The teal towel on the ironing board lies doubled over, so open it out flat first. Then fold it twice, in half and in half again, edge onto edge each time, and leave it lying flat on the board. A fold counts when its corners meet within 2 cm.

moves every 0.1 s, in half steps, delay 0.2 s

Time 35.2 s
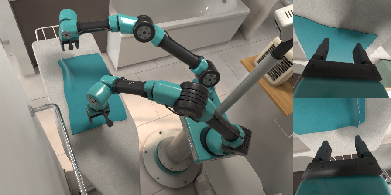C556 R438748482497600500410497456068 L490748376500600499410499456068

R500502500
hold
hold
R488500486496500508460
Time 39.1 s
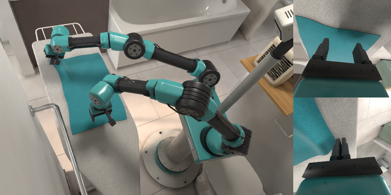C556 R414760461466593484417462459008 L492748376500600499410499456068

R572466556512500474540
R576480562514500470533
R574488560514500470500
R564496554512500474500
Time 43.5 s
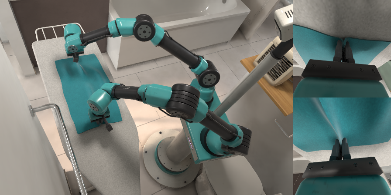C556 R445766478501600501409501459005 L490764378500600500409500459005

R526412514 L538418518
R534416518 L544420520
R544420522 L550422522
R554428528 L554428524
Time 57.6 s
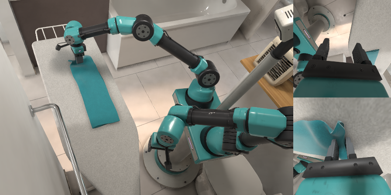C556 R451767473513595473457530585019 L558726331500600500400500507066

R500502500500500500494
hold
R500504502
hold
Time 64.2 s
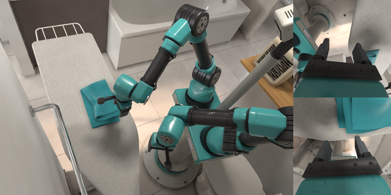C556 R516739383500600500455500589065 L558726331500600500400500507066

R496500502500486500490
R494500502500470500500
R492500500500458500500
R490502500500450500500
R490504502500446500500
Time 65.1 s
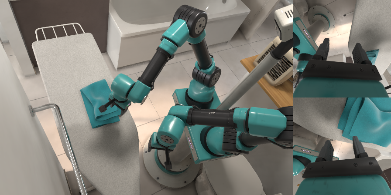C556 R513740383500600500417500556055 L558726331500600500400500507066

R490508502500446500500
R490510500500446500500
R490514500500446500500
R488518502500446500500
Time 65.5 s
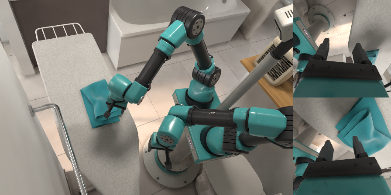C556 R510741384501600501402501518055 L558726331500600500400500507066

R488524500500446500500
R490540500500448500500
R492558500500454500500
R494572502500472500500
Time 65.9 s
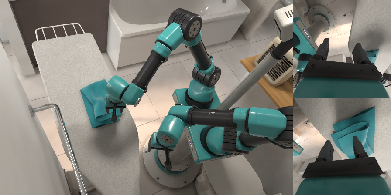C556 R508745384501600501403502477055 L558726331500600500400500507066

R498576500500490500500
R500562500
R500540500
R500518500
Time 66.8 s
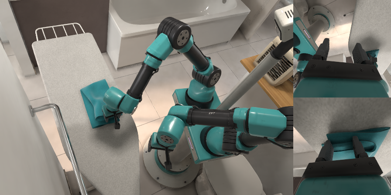C556 R507765384501600501410502456055 L558726331500600500400500507066

R490502496500500500490
R482502492500500500490
R480502490500500500490
R482502490500500500490
R484502492500500500490
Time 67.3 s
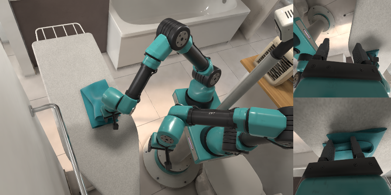C556 R504765383501600501410502456045 L558726331500600500400500507066

R488500494500500500490
R492502496500500500490
R496502498500500500490
R500502500498500500490
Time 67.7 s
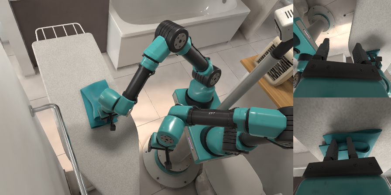C556 R501765381501600501410502456025 L558726331500600500400500507066

R500502500498500500492
R500502500500500500493
hold
R502502500500500500495
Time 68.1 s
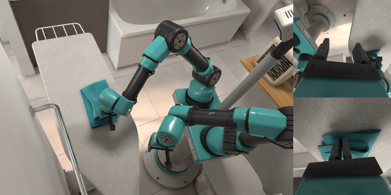C556 R501765381501600501410501456006 L558726331500600500400500507066

hold
R500496502498502498500
R504472502492502494500
R506450504486500492500
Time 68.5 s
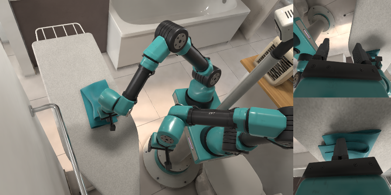C556 R501765381501600501410501456000 L558726331500600500400500507066

R506460504488500494500
R502486502
hold
hold
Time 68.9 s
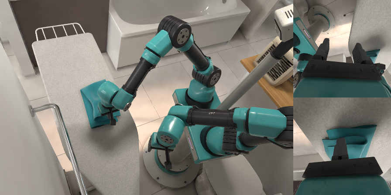C556 R502757382506600493410502456000 L558726331500600500400500507066

hold
R500500500500500500540
R500500500500500500540
R500500500500500500540
R500500500500500500540
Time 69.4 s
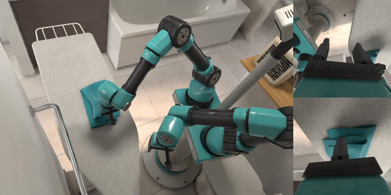C556 R502757382506600493410502456004 L558726331500600500400500507066

R500500500500500500540
R500500500500500500540
R500500500500500500535
hold
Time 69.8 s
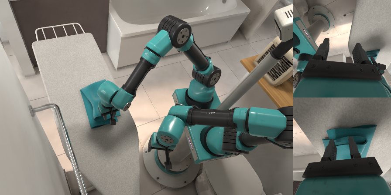C556 R502757382506600493410502456040 L558726331500600500400500507066

hold
hold
hold
hold
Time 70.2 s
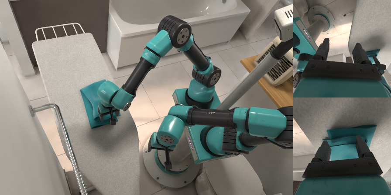C556 R502757382506600493410502456070 L558726331500600500400500507066

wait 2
R498502498
R496514498
R494526498
R496528498
R498522498
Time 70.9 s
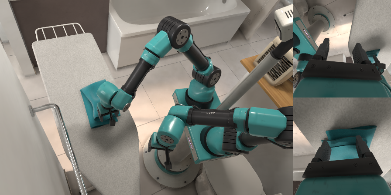C556 R502759381506600493410502456070 L558726331500600500400500507066

R500520500
R500520500
hold
R500508500
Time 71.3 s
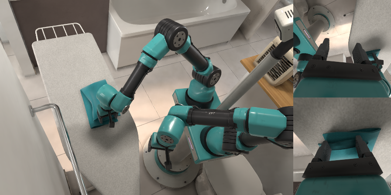C556 R501764381505600493410502456070 L558726331500600500400500507066

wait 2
R500504500
hold
R498504500500500500490
R492504496500500500490
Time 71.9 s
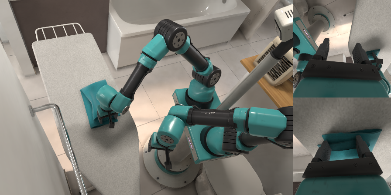C556 R501765381505600493410502456070 L558726331500600500400500507066

R486506492500500500490
R484504492500500500490
R484504492500498500490
R486504492500498500490
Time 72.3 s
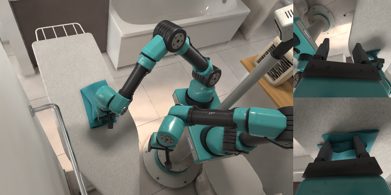C556 R499765380505600493410502456056 L558726331500600500400500507066

R486504492500500500490
R486504492498500500490
R488504494498500500490
R494506496500500498490
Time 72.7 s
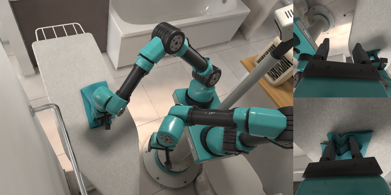C556 R496765379505600494410502456036 L558726331500600500400500507066

R496506498500500500490
R498506500500500500490
R500506500500500500490
R500506500500500500490
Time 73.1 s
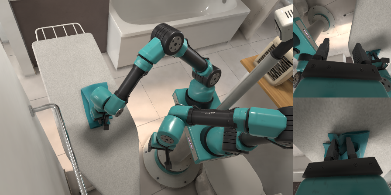C556 R495765378505600493410502456021 L558726331500600500400500507066

R498506498498500500491
R498506498498500500491
R498506500500500500492
R500506500500498498492
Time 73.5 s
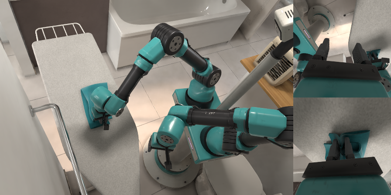C556 R495764378505600493410501456016 L558726331500600500400500507066

hold
hold
R498506498500500500500
R500506500500500500540
R508506502500500500540
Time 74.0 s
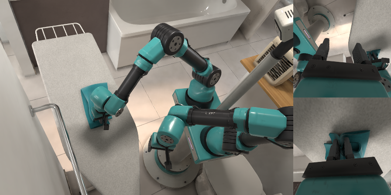C556 R495764378505600493410502456015 L558726331500600500400500507066

R516508506498500498540
R518508508498500498540
R518506510
R516504508
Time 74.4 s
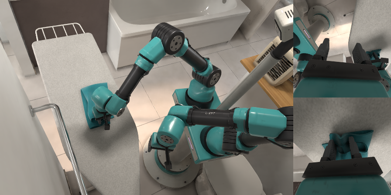C556 R497765379505600493410502456042 L558726331500600500400500507066

R516504506
R512502506
R512504506
hold
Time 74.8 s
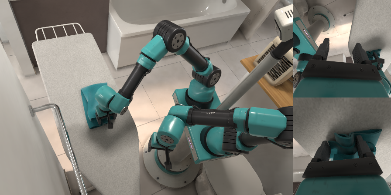C556 R500765381505600493410501456073 L558726331500600500400500507066

hold
hold
hold
hold
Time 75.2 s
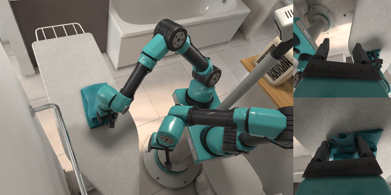C556 R501765381505600493410501456073 L558726331500600500400500507066

R504476500
R506448498502502498500
R508434502502516498500
R510438510504534498500
R510452516504548498500
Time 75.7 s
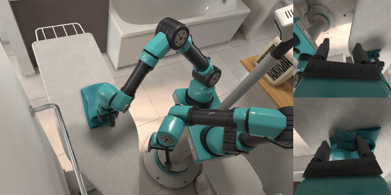C556 R502759381505600493410501457073 L558726331500600500400500507066

R510472516504554498500
R510486516504554498500
R510490516504554498500
R510492518504556498500
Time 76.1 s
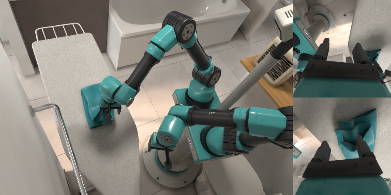C556 R504749384504600494401503488073 L558726331500600500400500507066

R510494518504556500500
R510496520504556500500
R508496520504556500500
R508498520504556500500
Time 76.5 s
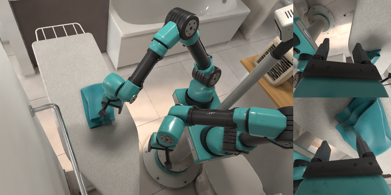C556 R506747388503600496405504530073 L558726331500600500400500507066

R508498518504556500500
R510498520502556500500
R508498520502554500500
R506500518502546500500
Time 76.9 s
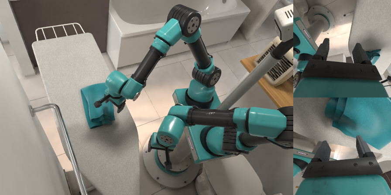C556 R508747392501600499426502567073 L558726331500600500400500507066

R506502514502536500500
R504500508502522500500
hold
hold
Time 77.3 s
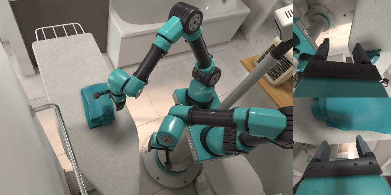C556 R509747396500600500453500588073 L558726331500600500400500507066

R500500500500500500460
R500500500500500500460
R500500500500500500460
R500500500500498500460
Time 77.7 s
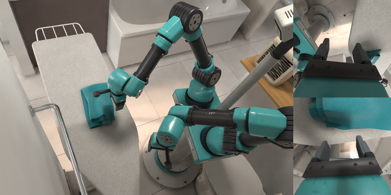C556 R510747396501600501456500590068 L558726331500600500400500507066

R500500500500498500460
R500500500500500500460
hold
hold
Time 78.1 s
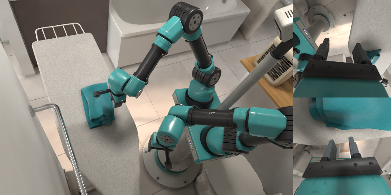C556 R510747396501600501456500590032 L558726331500600500400500507066

hold
hold
hold
hold
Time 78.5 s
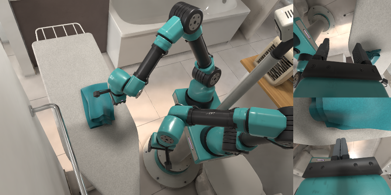C556 R510747396501600501456500590000 L558726331500600500400500507066

R498500496
R492502472
R486508444
R482526422
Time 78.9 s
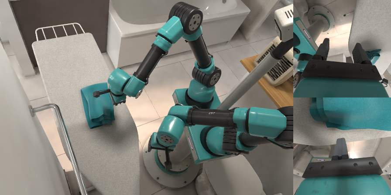C556 R509747395501600501456500590000 L558726331500600500400500507066

R478544416
R480566436
R486578462
R492568484498500502500
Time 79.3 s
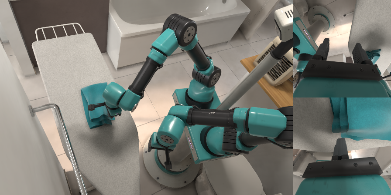C556 R505754379501600501456500590000 L558726331500600500400500507066

R498546494
R500524500
R500508502
hold
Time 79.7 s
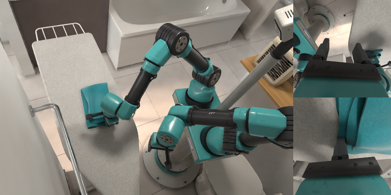C556 R504766375500600500456500590000 L558726331500600500400500507066

hold
hold
R500504502512500504500
R500502500524500510500
R502502502528500514500
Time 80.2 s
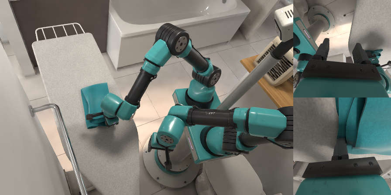C556 R504766376499600501456499590000 L558726331500600500400500507066

R506502504524500514500
R516500508514500508500
R524500510506500502500
R528502512
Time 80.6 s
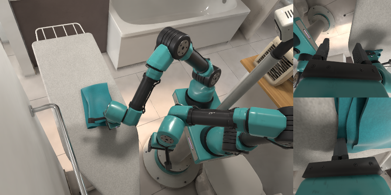C556 R505766376490598519457479588000 L558726331500600500400500507066

R526502512
R526500512
R522500510
R512500506
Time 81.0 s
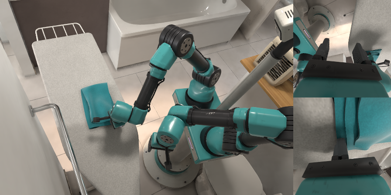C556 R510766378490597520457477587000 L558726331500600500400500507066

hold
hold
R500476502496500498540
R498454506492500496500
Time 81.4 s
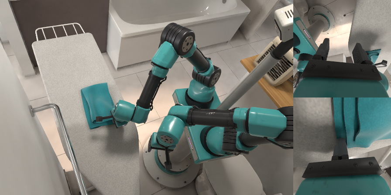C556 R512766379490597520457477587000 L558726331500600500400500507066

R484448518484500498500
R468458530476500500500
R448468542472500504500
R436480546474498506500
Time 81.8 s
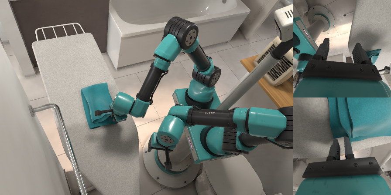C556 R510757382491599511457486589020 L558726331500600500400500507066

R434496558482498506500
R442512562490500504500
R460530550
R478540530
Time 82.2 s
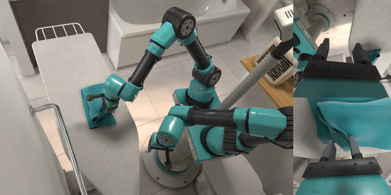C556 R497755393488599495456499590040 L558726331500600500400500507066

R492540512
R498534504
R502526500
hold
